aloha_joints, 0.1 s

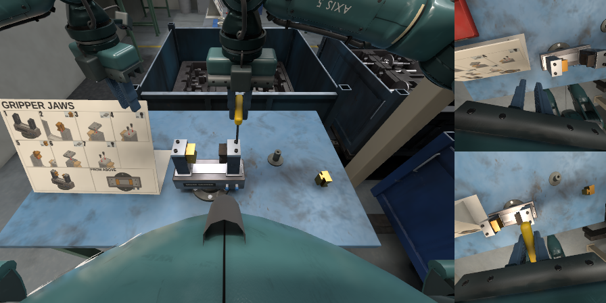R joints 100 20 -82 98 -79 100 -96, 416 -28 317, 0 -1 -100, -7 -100 1, 16. L joints 105 48 -89 103 -78 99 -149, 447 211 319, 0 0 -100, -43 -91 1, 18. Torso joints 403. Base. Head -1 51. Camera 106 -1 565, 63 -1 -77, -1 -100 0
[1.826, 0.836, -1.555, 1.792, -1.353, 1.729, -2.605, 0.17, 1.742, 0.342, -1.436, 1.708, -1.384, 1.742, -1.682, 0.15, 0.403, 0.000, 0.000, 0.000, -0.011, 0.884]

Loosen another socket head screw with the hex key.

[1.825, 0.836, -1.555, 1.793, -1.353, 1.729, -2.604, 0.17, 1.760, 0.347, -1.456, 1.698, -1.369, 1.721, -1.211, 0.00, 0.403, 0.000, 0.000, 0.000, -0.011, 0.883]
